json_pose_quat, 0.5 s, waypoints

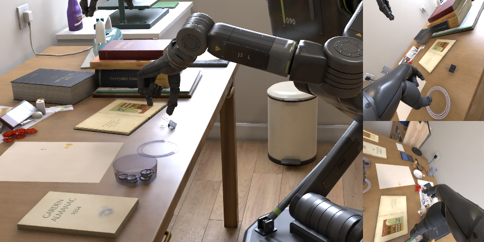R 547 -236 1038, 0 0 -100, 100 0 0, 96, tips 15 -12 123, 21 106 124, 4 106 125, -13 107 122, -28 104 102. L 572 27 850, 9 -11 -99, -24 96 -13, 31, tips 15 -15 124, 15 -78 125, 6 -44 74, -10 -40 66, -21 -39 60. Camera 1223 1179 1306, -49 -80 -35, -84 54 -6
{"right": {"position": [0.547, -0.236, 1.038], "rotation": [0.001, -0.707, -0.707, 0.001], "gripper": 0.096, "thumb": [0.015, -0.012, 0.123], "index": [0.021, 0.106, 0.124], "middle": [0.004, 0.106, 0.125], "ring": [-0.013, 0.107, 0.122], "little": [-0.028, 0.104, 0.102]}, "left": {"position": [0.572, 0.027, 0.850], "rotation": [0.036, -0.126, 0.989, -0.062], "gripper": 0.031, "thumb": [0.015, -0.015, 0.124], "index": [0.015, -0.078, 0.125], "middle": [0.006, -0.044, 0.074], "ring": [-0.010, -0.040, 0.066], "little": [-0.021, -0.039, 0.060]}}

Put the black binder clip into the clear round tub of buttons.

{"right": {"position": [0.547, -0.237, 1.038], "rotation": [0.002, -0.707, -0.707, 0.000]}, "left": {"position": [0.527, -0.024, 0.837], "rotation": [0.067, 0.174, 0.982, -0.043], "thumb": [0.015, -0.016, 0.124], "little": [-0.022, -0.039, 0.060]}}
